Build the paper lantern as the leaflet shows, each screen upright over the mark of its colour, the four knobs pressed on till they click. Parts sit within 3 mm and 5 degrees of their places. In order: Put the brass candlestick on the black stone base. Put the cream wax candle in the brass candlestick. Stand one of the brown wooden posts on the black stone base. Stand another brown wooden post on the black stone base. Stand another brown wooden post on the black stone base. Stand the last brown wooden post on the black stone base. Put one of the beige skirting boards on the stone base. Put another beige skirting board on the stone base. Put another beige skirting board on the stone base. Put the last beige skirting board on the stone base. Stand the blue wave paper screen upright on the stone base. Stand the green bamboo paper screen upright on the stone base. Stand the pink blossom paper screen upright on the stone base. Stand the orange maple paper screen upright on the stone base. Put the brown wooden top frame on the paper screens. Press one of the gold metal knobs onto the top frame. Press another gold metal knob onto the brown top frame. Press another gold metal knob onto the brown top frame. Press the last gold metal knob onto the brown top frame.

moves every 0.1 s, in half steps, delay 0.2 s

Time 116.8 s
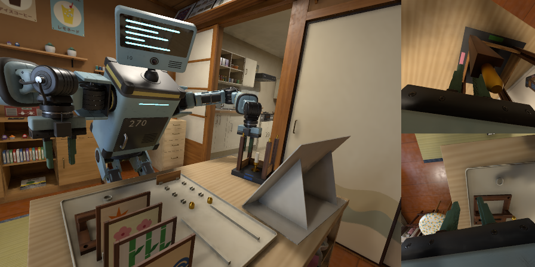C511 R409555364500600500567500574036e335511380 L565562474501600500580499440020e549494549

L441414490502504501508e494480499
L413450485500506500500e497488493
L394486482500506500500e496484488
L384504479500506500500
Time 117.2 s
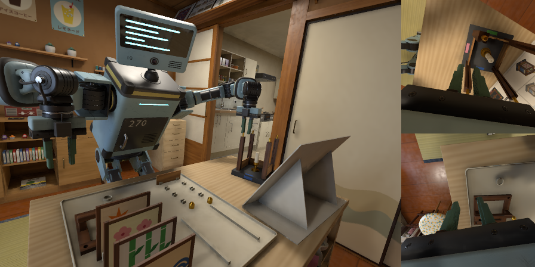C511 R409554364500600500567500574036e335511380 L558539473501600500579499438020e547486550

L384510476500506500500
L384516471501506503500
L387520466501506503500e493480439
L393528456499508502500e489482423
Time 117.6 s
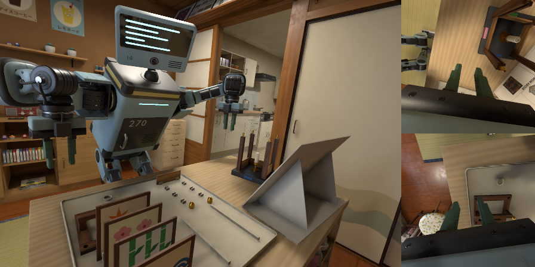C511 R409555364500600500567500574036e335511380 L531539468502600500576499434028e546482542

L400536448499508502500e485490409
L407546441499506502500e482500400
L415552436499506502500e476506397
L421556430499506502500
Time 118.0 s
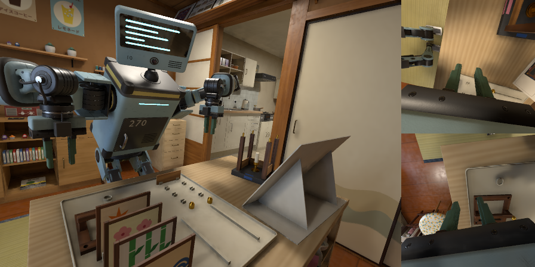C511 R409554364500600500567500574036e335511380 L511544460501600500572500431028e544479529

L428560426500506500500
L432562423500506500500e457532394
L432564423e453532404
L433562426499504502500e449538410
